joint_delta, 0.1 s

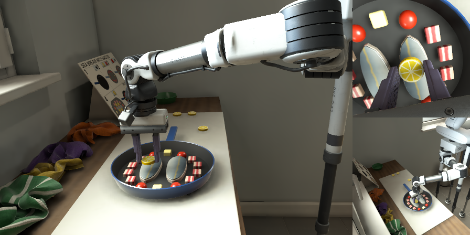R joints -71 105 99 106 78 78 -122, 701 162 71, 0 0 -100, 100 1 0, 35. Torso joints 580. Base. Camera 538 806 391, 12 -94 -31, -99 -11 -6

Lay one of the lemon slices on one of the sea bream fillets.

R502495507500507495499499 B500500500
